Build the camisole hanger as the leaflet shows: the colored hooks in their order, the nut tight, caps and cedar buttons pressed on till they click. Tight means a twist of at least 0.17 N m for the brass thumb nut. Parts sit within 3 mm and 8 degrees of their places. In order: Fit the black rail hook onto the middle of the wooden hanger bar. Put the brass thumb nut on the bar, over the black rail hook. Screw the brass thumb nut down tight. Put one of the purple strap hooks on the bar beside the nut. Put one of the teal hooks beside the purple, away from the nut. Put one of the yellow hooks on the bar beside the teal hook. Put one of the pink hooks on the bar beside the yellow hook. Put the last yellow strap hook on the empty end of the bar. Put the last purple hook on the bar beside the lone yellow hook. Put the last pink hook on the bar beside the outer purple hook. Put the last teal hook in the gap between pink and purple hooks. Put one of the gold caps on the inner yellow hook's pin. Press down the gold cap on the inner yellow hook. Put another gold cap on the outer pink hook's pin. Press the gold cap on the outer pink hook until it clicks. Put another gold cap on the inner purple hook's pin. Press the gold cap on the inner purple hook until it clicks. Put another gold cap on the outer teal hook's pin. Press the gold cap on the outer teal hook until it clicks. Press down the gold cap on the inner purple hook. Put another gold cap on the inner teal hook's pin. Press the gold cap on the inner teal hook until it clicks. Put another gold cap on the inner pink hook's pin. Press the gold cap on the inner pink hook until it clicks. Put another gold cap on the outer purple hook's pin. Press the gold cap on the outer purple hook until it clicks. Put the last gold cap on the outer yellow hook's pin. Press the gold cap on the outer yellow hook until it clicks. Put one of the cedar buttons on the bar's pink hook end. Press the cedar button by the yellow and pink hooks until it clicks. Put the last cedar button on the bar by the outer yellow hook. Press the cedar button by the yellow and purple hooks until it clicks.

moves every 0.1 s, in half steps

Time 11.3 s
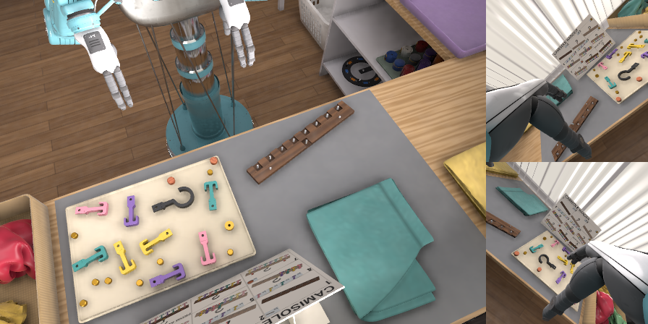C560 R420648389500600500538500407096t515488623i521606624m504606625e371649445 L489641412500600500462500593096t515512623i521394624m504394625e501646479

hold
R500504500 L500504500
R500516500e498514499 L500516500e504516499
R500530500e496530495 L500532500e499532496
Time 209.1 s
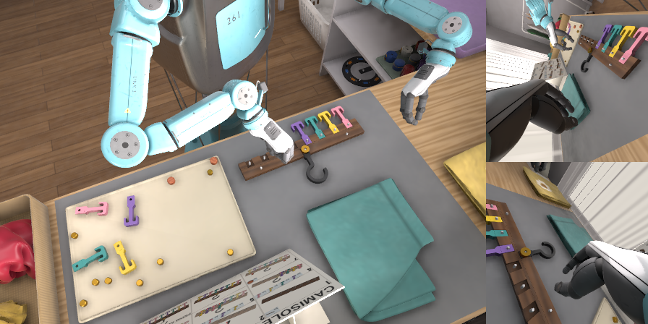C560 R512699366504600499574497432012t515528625i515566625m506544574e430648347 L604684386517586452586510550010t515466624i521441625m504441625e578646475

R419496440498536501500
R419498440499536502500
R416498438501534502500
R435498452501526502500
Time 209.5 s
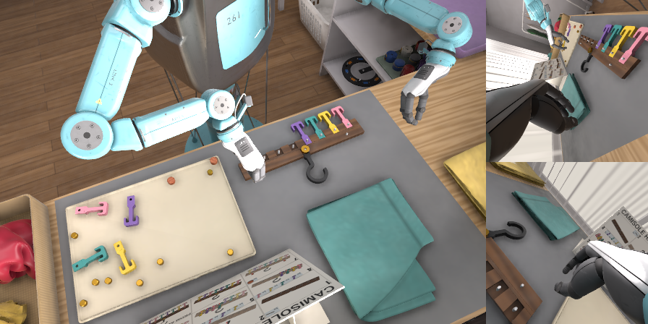C560 R494699354503600498554497416012t515528625i515566625m506544574e414639347 L604684386517586452586510550010t515466624i521441625m504441625e578646475

R469500478
R493500496
hold
hold
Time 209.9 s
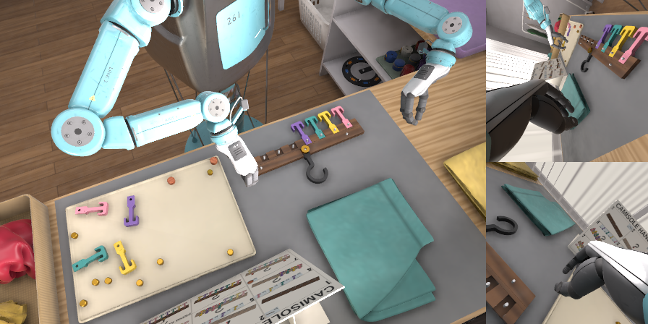C560 R492699352502600498552497415012t515528625i515566625m506544574e411636347 L604684386517586453586510550010t515466624i521441625m504441625e578646475

R466500476500516500500
R432500450500530500500
R415500443500534500500
R415500443500534500500
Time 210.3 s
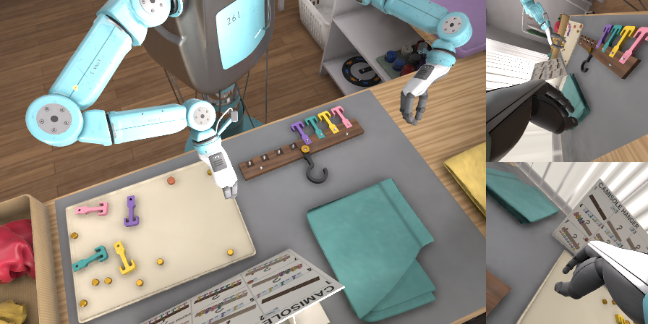C560 R478699343502600498534497406012t515528625i515566625m506544574e403628349 L604684386517586452586510550010t515466624i521441625m504441625e578646475

R418500444500534500500
R418500446501534502500
R419502448501534502500
R422502451501534502500
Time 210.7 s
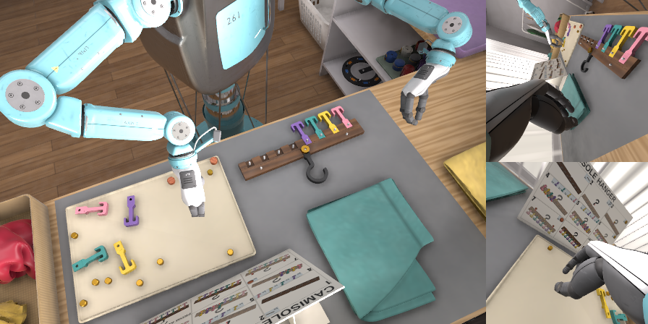C560 R463699333501600498512497401012t515528625i515566625m506544574e396615352 L604684386517586452586510550010t515466624i521441625m504441625e578646475

R424502453502534499500
R427504454500534500500
R428504458501536502500
R431504461501536502500
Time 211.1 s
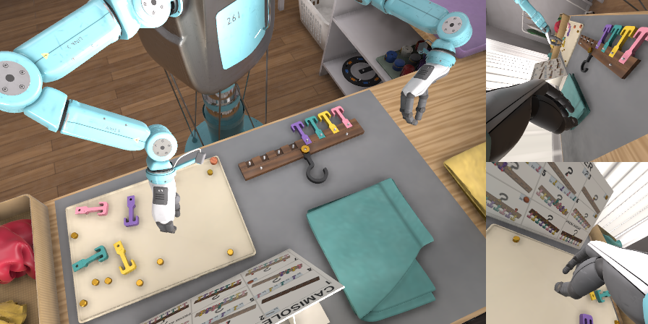C560 R445700322500600498483498402012t515528625i515566625m506544574e393607354 L604684386517586453586510550010t515466624i521441625m504441625e578646475

R436506464500534500500
R441506467500534500500
R443506468500534500500
R446508469500534500500
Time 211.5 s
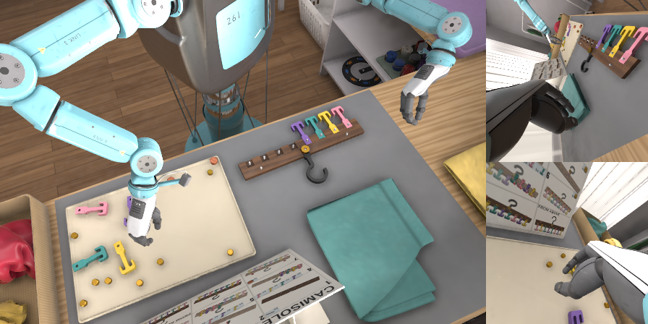C560 R432701315500600498459499409012t515528625i515566625m506544574e391604356 L604684386517586453586510550010t515466624i521441625m504441625e578646475

R451508472501534502500
R456508475501534502500
R461508480500534500500
R462508482500534500500
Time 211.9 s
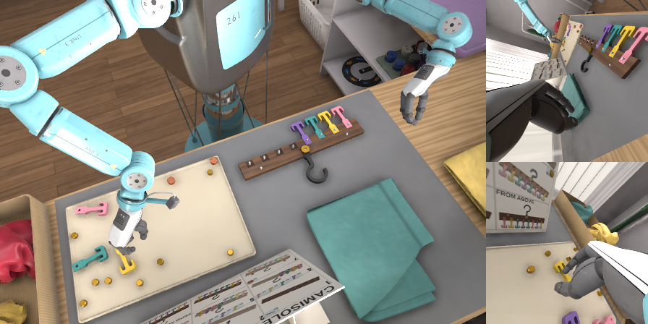C560 R423703310500600499437499422012t515528625i515566625m506544574e392605355 L604684386517586453586510550010t515466624i521441625m504441625e578646475

R466508483500534500500
R470508483502532499500
R473510487502528499500
R476510490501524502500
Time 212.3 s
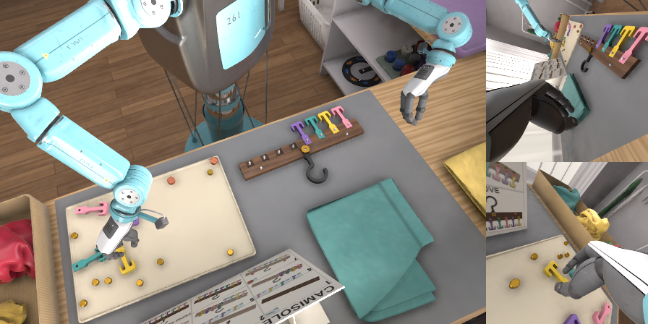C560 R416705307500600500421500438012t515528625i515566625m506544574e392607354 L604684386517586453586510550010t515466624i521441625m504441625e578646475

R481508491501520502500
R485506492500516500500
R488506493500510500500
R488506495500508500500
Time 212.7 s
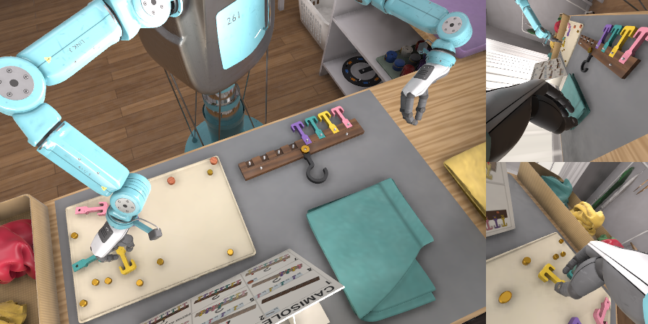C560 R413706306500600500415500447012t515528625i515566625m506544574e393609354 L604684386517586453586510550010t515466624i521441625m504441625e578646475

R490508494
R493508496
R495506497
R498506499
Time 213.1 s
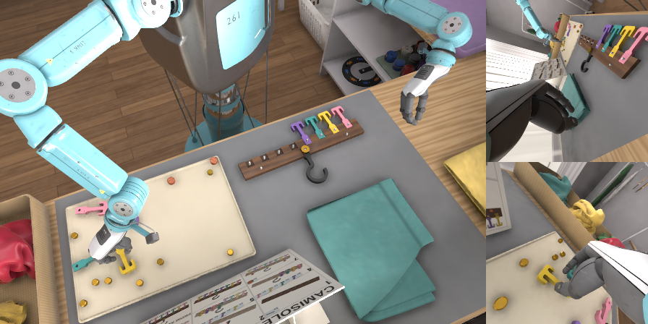C560 R412708305500600500414500448012t515528625i515566625m506544574e393610353 L604684386517586453586510550010t515466624i521441625m504441625e578646475

R498506499
hold
R500502500
hold
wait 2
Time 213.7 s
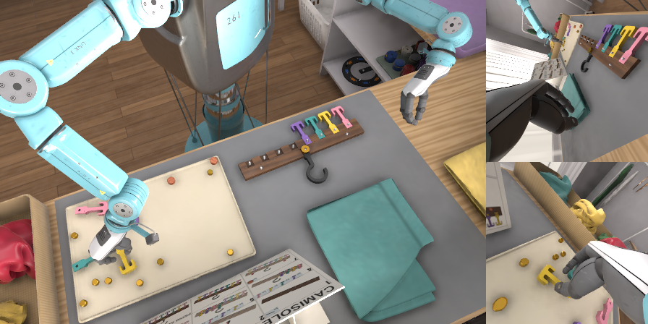C560 R411709305500600500414500448012t515528625i515566625m506544574e394610353 L604684386517586453586510550010t515466624i521441625m504441625e578646475

R500504500
R500510500
R500512500
R500514500
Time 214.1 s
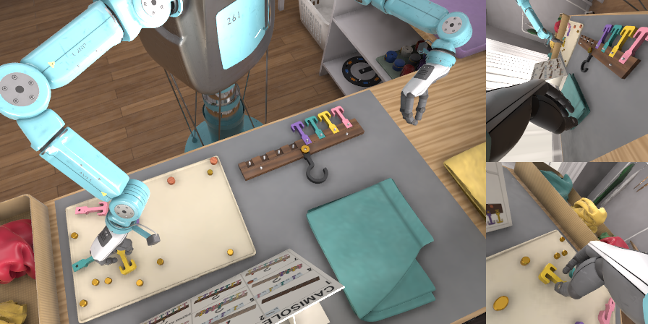C560 R412710305500600500414500448012t515528625i515566625m506544574e394612353 L604684386517586453586510550010t515466624i521441625m504441625e578646475

R498516501
R500516500
R500516500
R499514498
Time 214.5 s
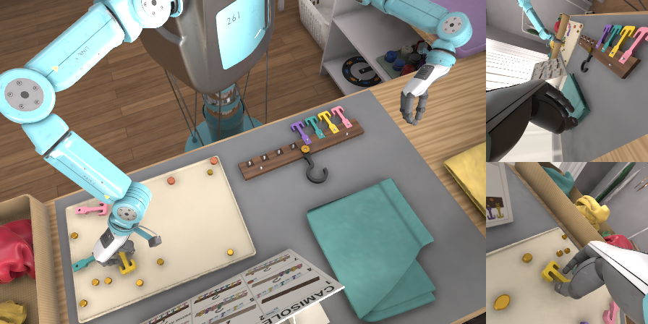C560 R411714305500600500414500448012t515528625i515566625m506544574e395614352 L604684386517586453586510550010t515466624i521441625m504441625e578646475

hold
hold
hold
Rt500506500i500495500
hold
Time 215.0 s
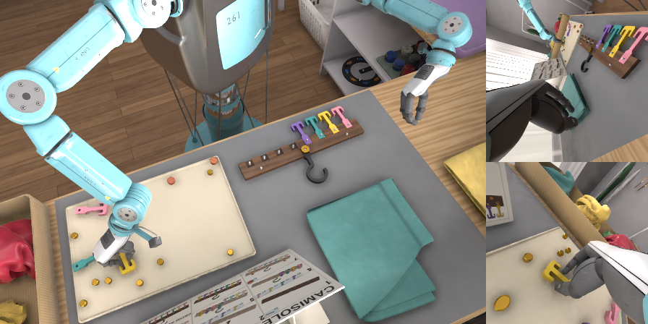C560 R411715305500600500414500448008t515530625i515563626m506544574e395615352 L604684386517586453586510550010t515466624i521441625m504441625e578646475

Rt500506500i500495500
Rt500505500i501495500
Rt500505500i501495500
Rt500505500i501495500
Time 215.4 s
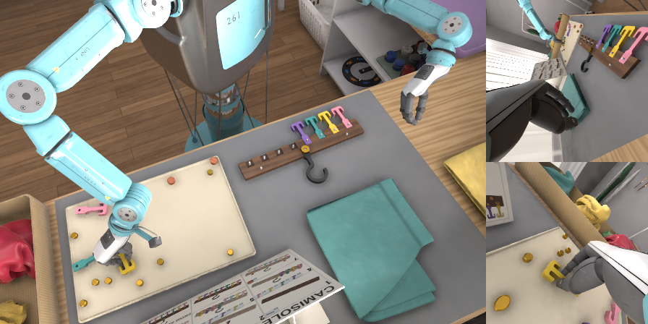C560 R411715305500600500414500448000t515536625i516558626m506544574e395615352 L604684386517586453586510550010t515466624i521441625m504441625e578646475

Rt500504499i500496499
Rt501512495i502488495m500500498
Rt502521491i503480491m500500497
Rt503523490i504478490m500500497
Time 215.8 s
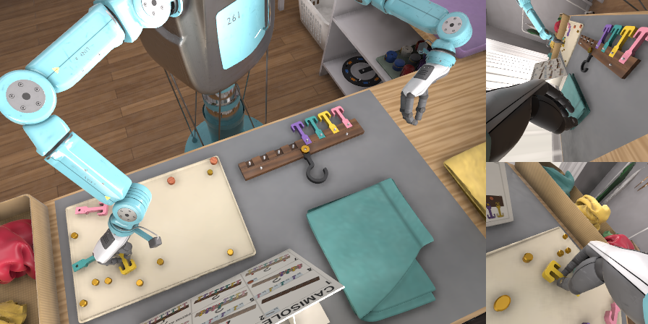C560 R411715305500600500414500448000t515538624i516557625m506544572e395615352 L604684386517586453586510550010t515466624i521441625m504441625e578646475

Rm500500497
Ri504478490m500500497
Rm500500497
Rt502522491m500500497
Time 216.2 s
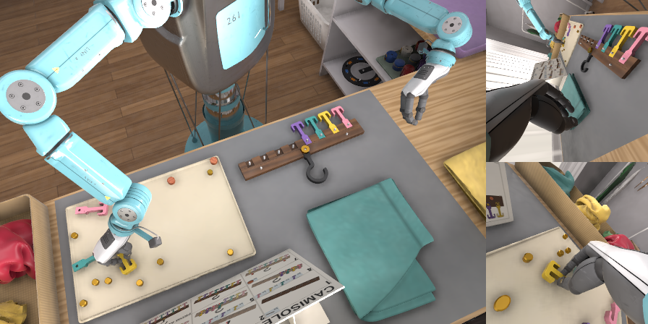C560 R411715305500600500414500448000t515538624i518557625m506544569e395615352 L604684386517586453586510550010t515466624i521441625m504441625e578646475

hold
Rm500500497
R501496502
R501492502t504522491m500500497
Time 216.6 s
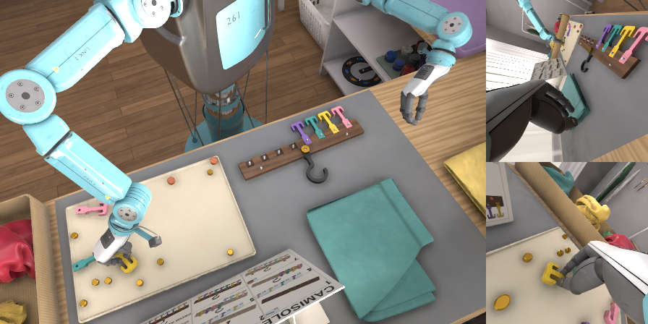C560 R411714305500600500414500448000t514538624i518557625m506544565e395614352 L604684386517586453586510550010t515466624i521441625m504441625e578646475

R502490501
R502488501
R502488501t506521491m500501498
R504488501
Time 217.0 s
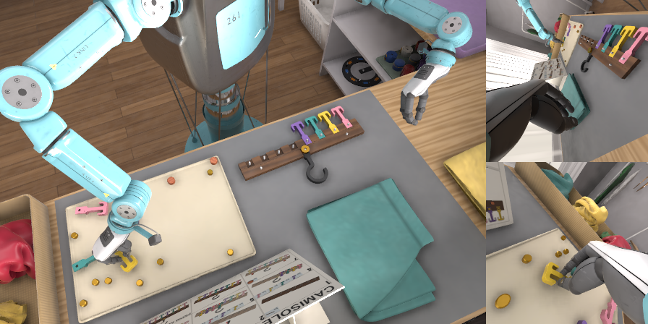C560 R412712305500600500414500448000t514538624i518557625m506545563e394613353 L604684386517586453586510550010t515466624i521441625m504441625e578646475

R507488502500498500500
R507486504500494500500
R510486506500488500500
R512486507500484500500
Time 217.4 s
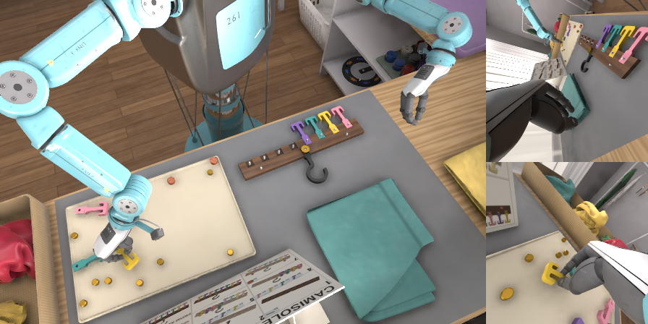C560 R414709306500600500418500443000t515538624i518557625m506545562e394611353 L604684386517586453586510550010t515466624i521441625m504441625e578646475

R513486509500480500500
R515486510500474500500
R518486512500468500500
R520488513500466500500t506521491e487484512
